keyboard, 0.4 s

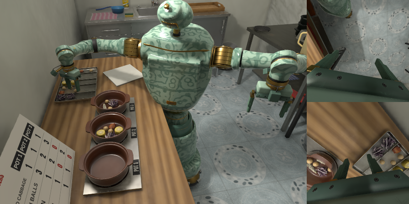R -464 666 1036, 0 100 0, -90 0 44, 54. L 436 540 658, 0 100 0, 96 0 -28, 110. Base. Camera 794, -1 60 80, 100 1 0

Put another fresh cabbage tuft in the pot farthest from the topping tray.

R> a51 f28 w59 e5
